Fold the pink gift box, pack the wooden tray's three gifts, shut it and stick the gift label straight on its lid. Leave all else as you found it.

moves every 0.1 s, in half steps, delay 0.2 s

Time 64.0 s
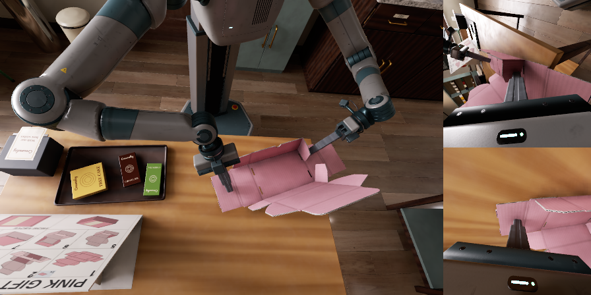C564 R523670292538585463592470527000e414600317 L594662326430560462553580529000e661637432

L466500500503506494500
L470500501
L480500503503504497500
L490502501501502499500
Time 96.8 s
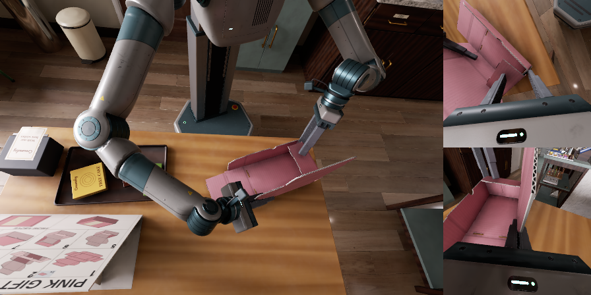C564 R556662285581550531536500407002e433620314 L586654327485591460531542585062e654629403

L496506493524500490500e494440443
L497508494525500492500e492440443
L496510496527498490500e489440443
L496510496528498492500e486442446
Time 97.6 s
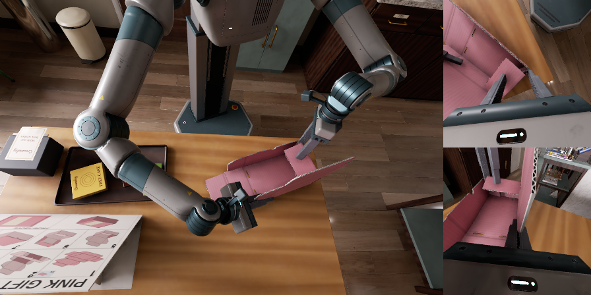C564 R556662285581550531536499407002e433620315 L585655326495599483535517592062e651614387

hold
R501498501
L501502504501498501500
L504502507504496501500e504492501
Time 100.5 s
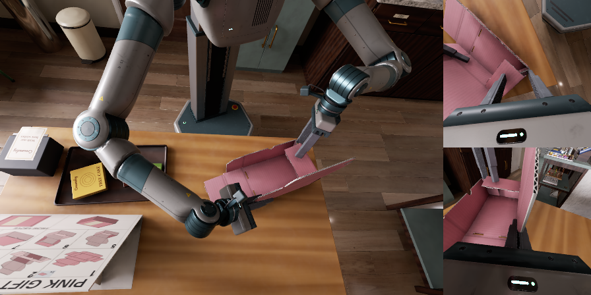C564 R556662284581550531536500407002e433620314 L584655326490595471531530590062e657612393

hold
hold
L503500508490498504500
L504500516484498507500
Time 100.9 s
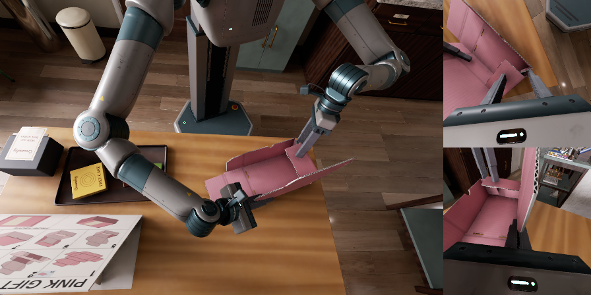C564 R556662285581550531536500407002e433620314 L583655326490594469530533590062e657613395

L503500528479498507500
L499500538479498507500
L489500540486500506500
L482500533
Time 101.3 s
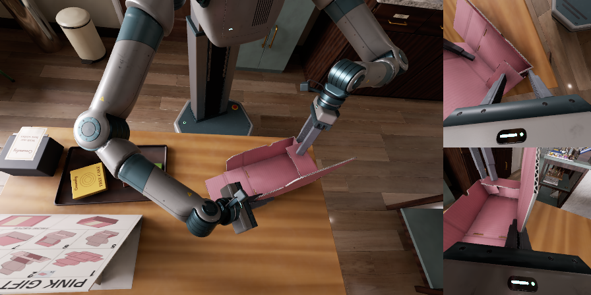C564 R556662285581550531536500407002e434620314 L584654329487591460528542587062e660615400

L475500517499500501500
L473502504
L480502492
L489502480
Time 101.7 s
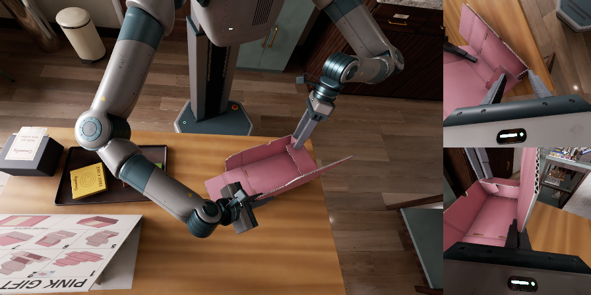C564 R556661285580550533538500408002e434620314 L581654333486588455527547584062e661618404

L499500473
L506500475
L511498477
L513498482
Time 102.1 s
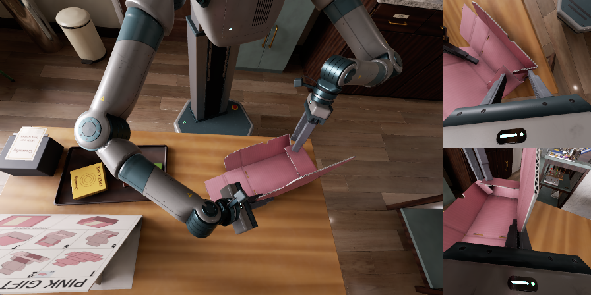C564 R556662285581550532536500407002e434620314 L580655330486589456527546585062e659619401

L510498487
hold
hold
hold
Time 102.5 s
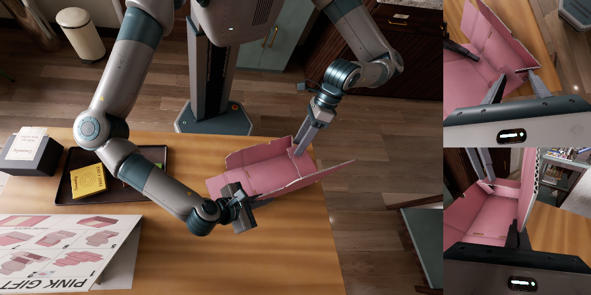C564 R556662285581550530535500406002e433620315 L582655327485589456527546585062e659618401

L503494500497502500500
L504490501497506500500
L507488501497510500500
L511488503500514500500e517480511
L514492503500516500500
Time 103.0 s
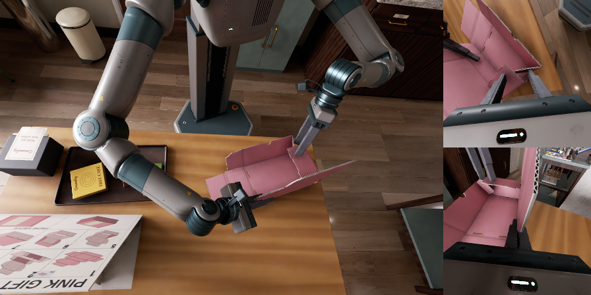C564 R556662285582549530534500406002e433620315 L582654327485589456528546584062e660618401

L514494503500518500500
L514498503500516500500
L513500501499514499500
hold
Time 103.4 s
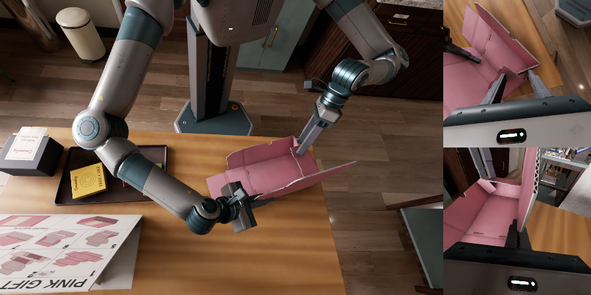C564 R556662285582550529533500406002e433620315 L584653327481589458535546582062e663615404

L506502503
hold
hold
hold
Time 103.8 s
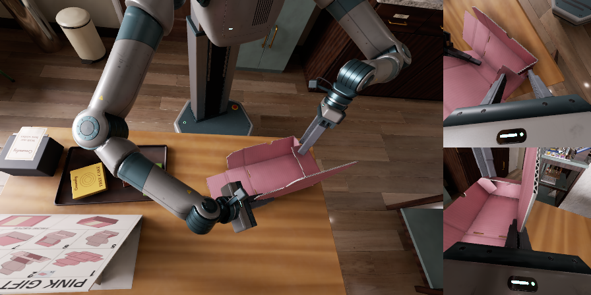C564 R557662285582550529533500406002e433620315 L585653327478588458540547579062e664614406

hold
L507508516500496500530
L510512527499490501500
L507514533494480503500
L499514533493472501500
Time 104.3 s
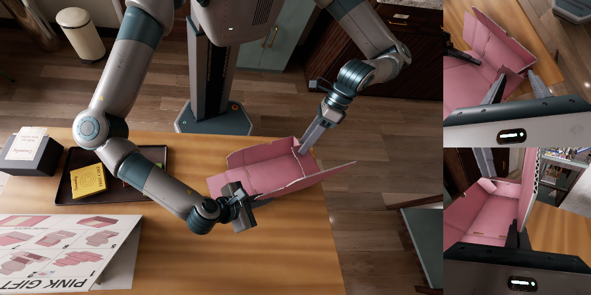C564 R557662285582550529534500406002e433620315 L585653327478588458539547579062e665614406

L489514531493464501500
L482506524492460503500
L479504521493460501500
L479504518494460500500e459538467
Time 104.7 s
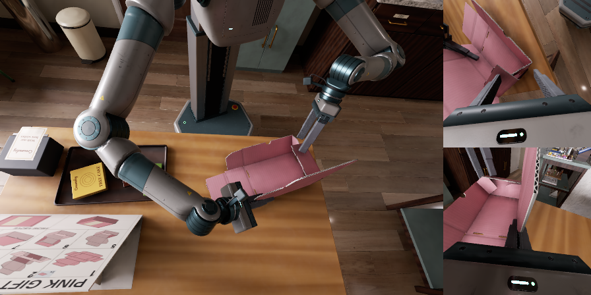C564 R556662285581550531535500406002e433620315 L586654332483585451527552581092e665619411

L480502514497460500500
L483502508500464500500
L487502504500476500500
L494500503501488499500
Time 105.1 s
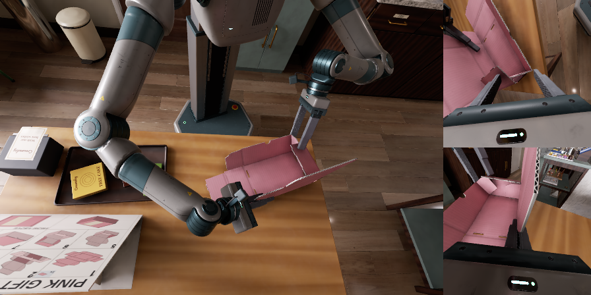C564 R556662285581550531536500407002e434620315 L583655335495583444507556583092e658626407

hold
hold
L500500503
hold
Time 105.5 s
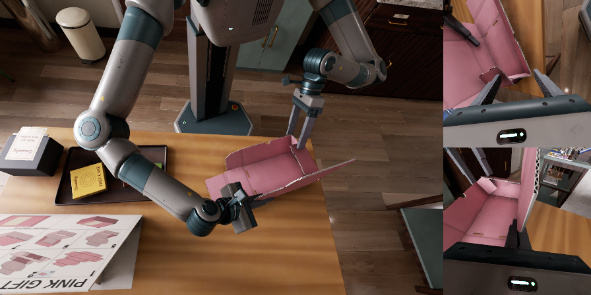C564 R556662285581550531536500407002e434620315 L581655335501583444498556583092e654628402

L499500499
L499500490500502500500
L499500482500504500500
L501500476500508500500
L503498475500510500500
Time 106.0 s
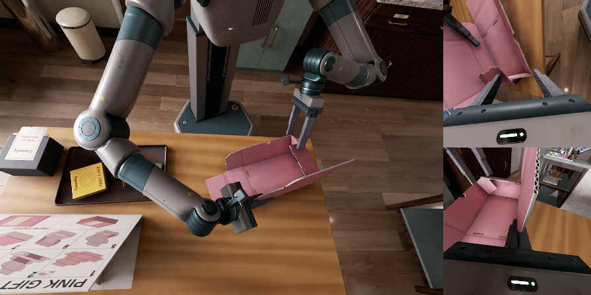C564 R556662285581550531535500406002e433620315 L581655334501583444498556583092e653628402

L506500477500510500500
L506500477500512500500
L508500477500512500500e516482504
L508500477501512501500
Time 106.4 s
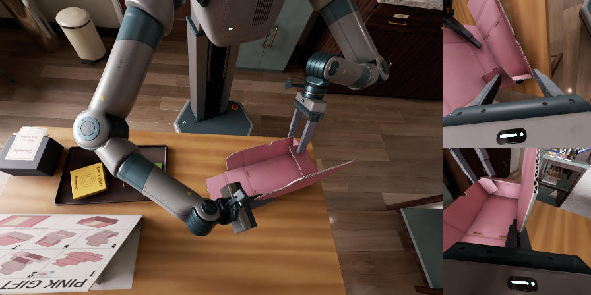C564 R556662285581550530535500406002e433620315 L581655330498583444503556583092e654627402

L507500479503512500500
L507500479503510500500
L506500480504508499500
L503500483504506499500
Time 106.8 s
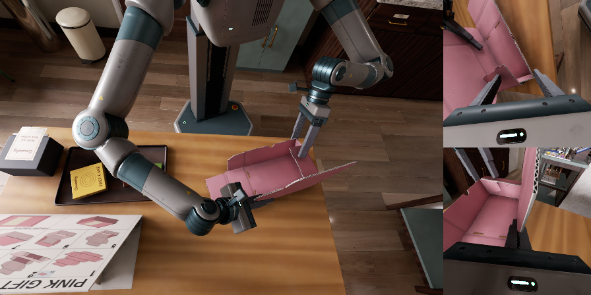C564 R556662284582550529533500406002e433620315 L582655327494584446508555583092e657624403

hold
L500500492500502500500
hold
hold
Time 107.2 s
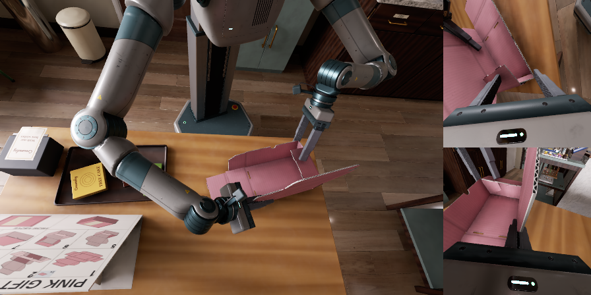C564 R556662283583550527531499405003e432620315 L583655325492585448512552585093e657622402

hold
L499498499490498501500
L500496503483496503500
L499492504477496503500
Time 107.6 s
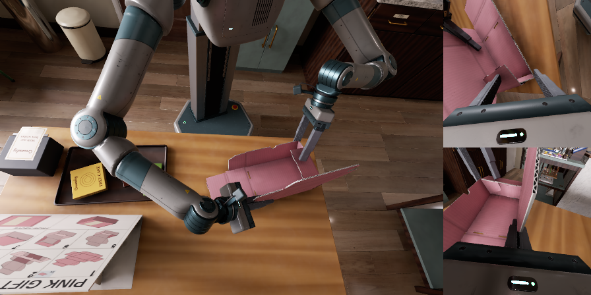C564 R556662283583550526531499405003e432620315 L583655324492585449512552585093e658622402

L500492503475498503500
L501492504479500501500
L500494503483500503500
hold
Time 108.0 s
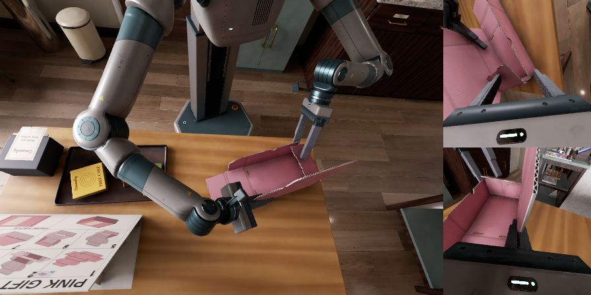C564 R556662285581550530535500406002e433620315 L583654325492578439509562578092e658626406

L500496500494500500500
L500498500
hold
hold
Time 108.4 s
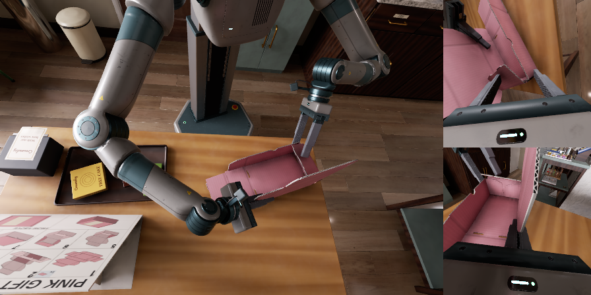C564 R556662285581550530535500406002e433620315 L583654325491575434509566574092e659628410

hold
L501500499501502499500
L504500496501504496500
L504500493501504496500
L504500493504504496500
L503504492511502494500
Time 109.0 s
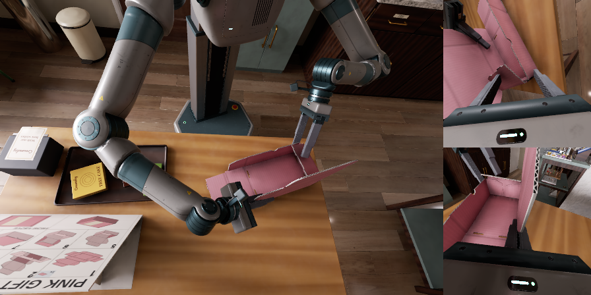C564 R556662285582550530534500406002e433620315 L584654325491575435510566575092e659627410

L503506492517500494500e490476459
L500508492521498493500
L499510493524498493500
L499510493524498493500
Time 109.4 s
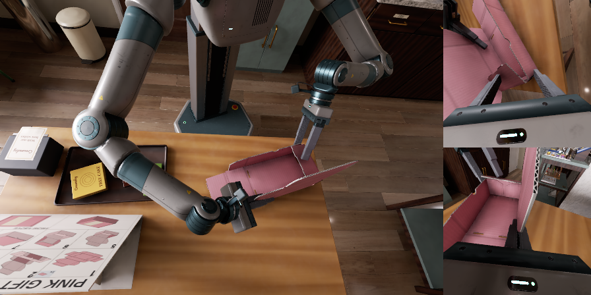C564 R556662284582550529534500406002e433620315 L584655323493579440513561578092e659625406

L499512493523500494500
L500512494523500494500
L500514494523500494500
L500514494523500494500
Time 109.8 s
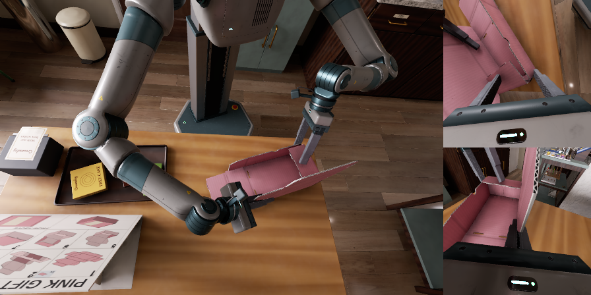C564 R556662284582550529534500406002e433620315 L584656322497588452515548586092e655621398

L499514496520500494500
L499514496520502494500
L499516496520502494500
L499516496520502494500
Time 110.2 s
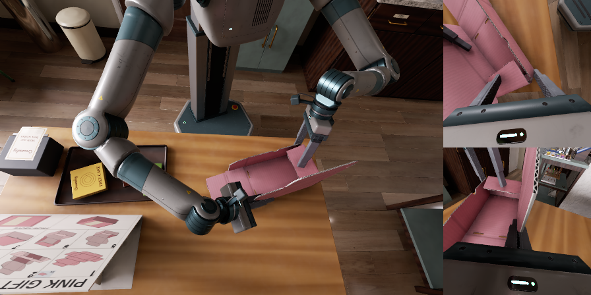C564 R556662284582550529534500406002e433620315 L584658322500594465516535592092e652618391

L500516497518500496500
L500516497517500494500
L499514499511500497500
hold
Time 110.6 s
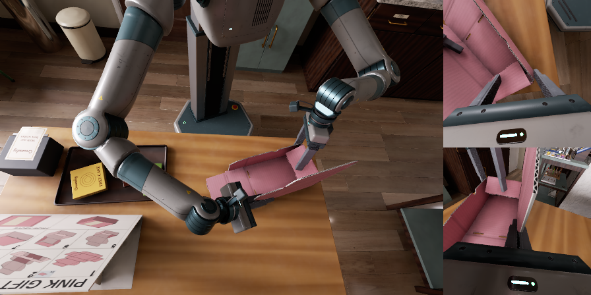C564 R556662284582550529534499406002e433620315 L584661321503597477518522596092e648616385

hold
hold
L501504504500502500497
L501506510501504501496e506496503
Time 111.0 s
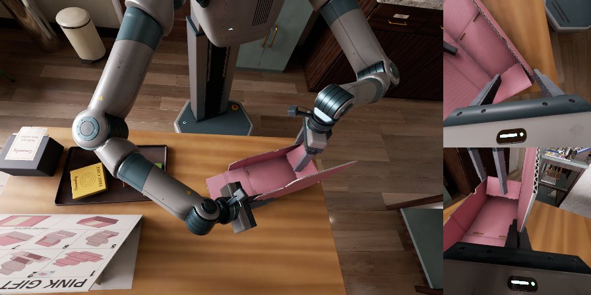C564 R556662284582550529534499406002e433620315 L584662321505598482518516597092e646616383

L503508511503504500500
L503508514503504500497e511484503
L503506514503504500500e513478501
L504504516503504500497
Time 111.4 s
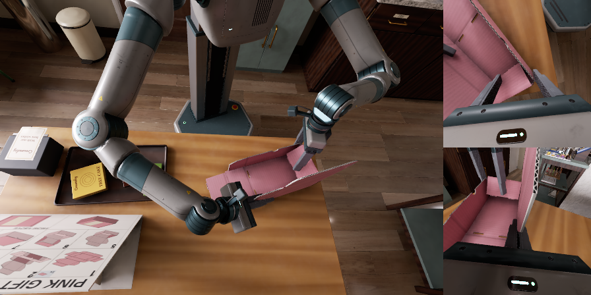C564 R556662285582550529534500406002e433620315 L584663322505598483520515597089e646615383

L503504517503504500500e511484503
L504504516506506500497
L504502516
L506504517506504500497
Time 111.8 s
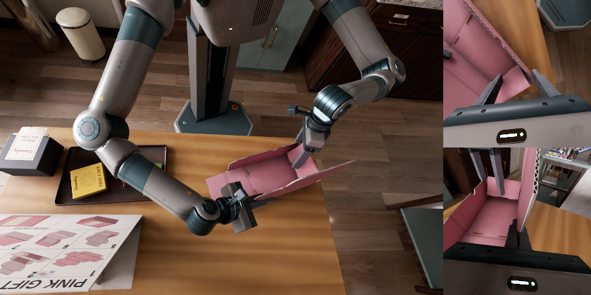C564 R556662285581550530535500406002e433620315 L584664324505599485522514596083e648612384

hold
L503502508501502499497
hold
L501500504500500500497
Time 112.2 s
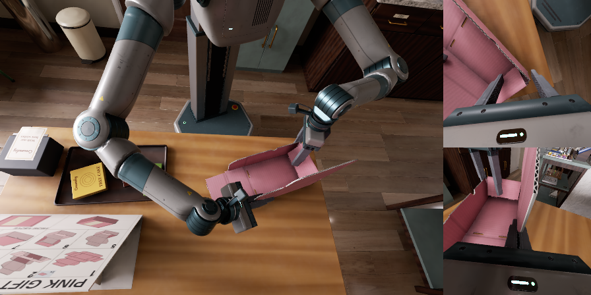C564 R556662285581550530535500406002e433620315 L585664326504599487525511596078e649611384

hold
L503498503500498500497
hold
L503498503501498499497
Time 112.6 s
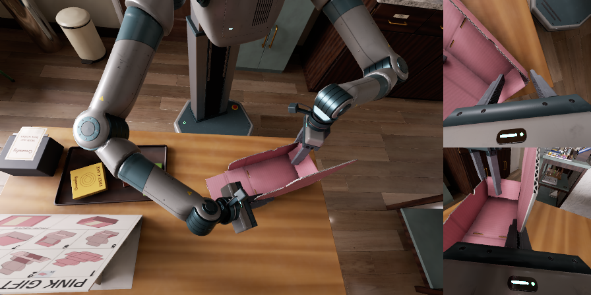C564 R556662285581550530535500406002e433620315 L585665326504599487526512596072e649611384

hold
L503500503501500499497
L501500501500500500500
L503500503500500500497
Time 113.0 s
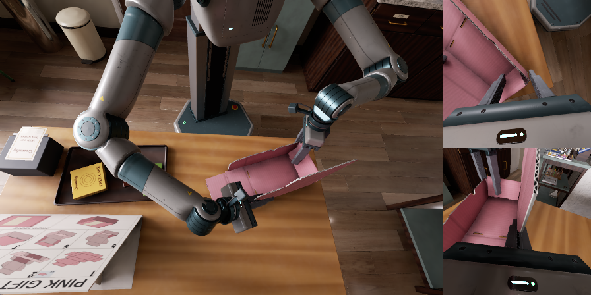C564 R557662285581550530535500406002e433620315 L585664326505599487525511596067e649611384

hold
L501500504501498499497
hold
L503500503500498500497
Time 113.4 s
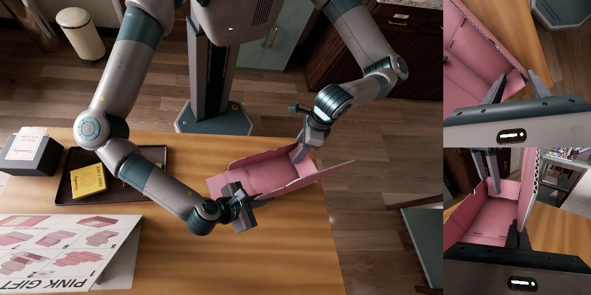C564 R557662285581550530535500406002e433620315 L585664326504599487526512596061e649611384

hold
hold
L501500501500500500497
hold
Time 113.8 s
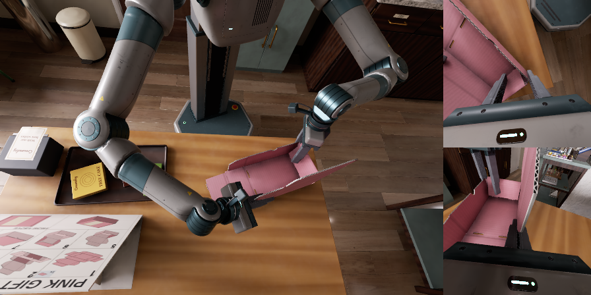C564 R556662285581550530535500406002e433620315 L585665326504599487526511596057e649611384

hold
hold
hold
hold
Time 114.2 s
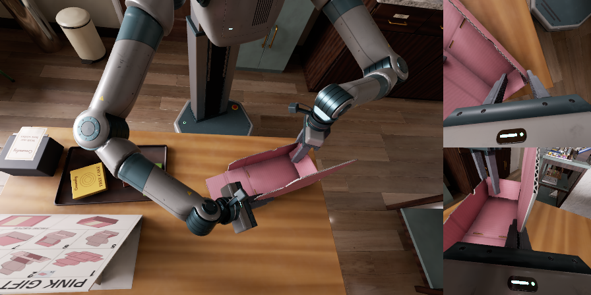C564 R556662285581550530535500406002e433620315 L585665326504599487526511596056e649611384

L501498501500498500500
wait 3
L501498501500500500497
L501498501500500500496
L501498501500498500508
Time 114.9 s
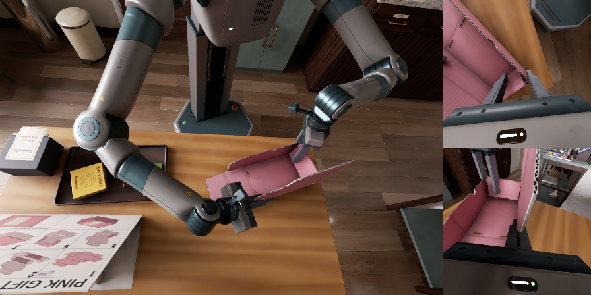C564 R556662285581550530535500406002e433620315 L585665326504599487526511596055e649611384

L501498501500498500497
hold
hold
hold
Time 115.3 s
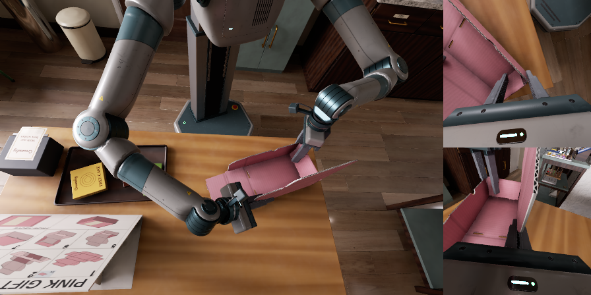C564 R556662285582550530534500406002e433620315 L585665326504599488526511596052e649611384

hold
hold
hold
hold
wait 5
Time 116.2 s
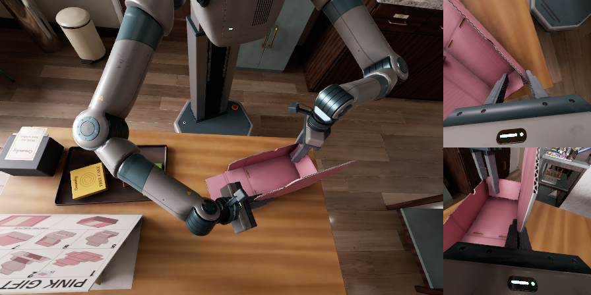C564 R556662285582550530534500406002e433620315 L585665326504599488526511596051e649612384

hold
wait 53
L501500507504500501495
L503500514510500501500
L501502516514502503495
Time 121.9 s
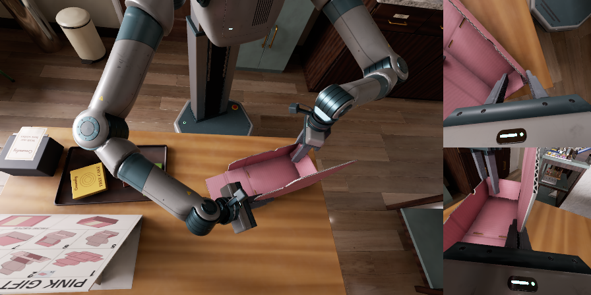C564 R556662285582550530534500406002e433620315 L585665326504599488525511596051e649612384

L501504516514502503500
L503504511511502500495e497490492
L504504510510502499500
L503504506507500499495e500484492
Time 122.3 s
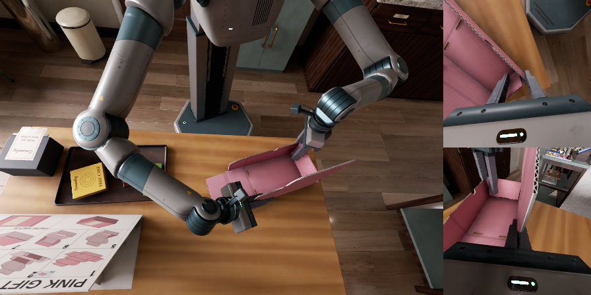C564 R556662285582550530535500406002e433620315 L585665328502600494527505596042e649611384

hold
L503502503503498500495
hold
L501502501501498499495
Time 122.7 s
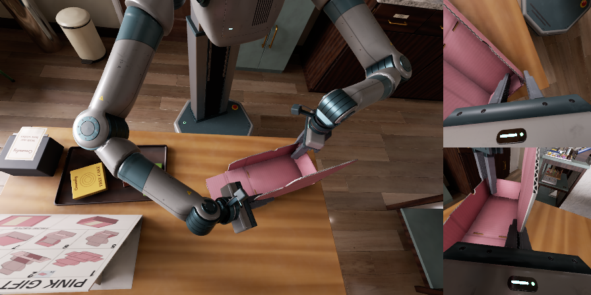C564 R556662285582550530534500406002e433620315 L585665329502600497528502596036e649609383

hold
L501500501501498499495
hold
L503500500501498499495
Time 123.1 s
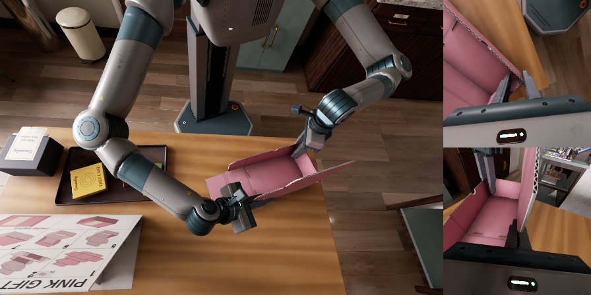C564 R556662284582550530534500406002e433620315 L585665329502600497528502596032e650609383

hold
hold
L500500500501498499495
hold
